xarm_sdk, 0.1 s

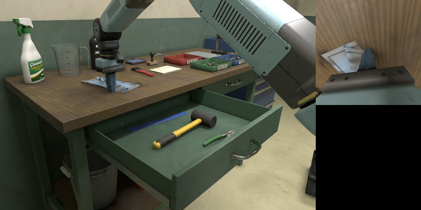R 686 -627 167, 0 0 -100, 67 74 0, 0. Camera 493 259 457, 1 -93 -37, -100 -1 1
arm.set_servo_cartesian([685.6, -627.1, 166.6, 180.0, -0.1, 137.6])
arm.set_gripper_position(0)

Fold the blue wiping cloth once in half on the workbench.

arm.set_servo_cartesian([701.5, -620.0, 164.2, 180.0, -0.1, 133.3])
arm.set_gripper_position(10)
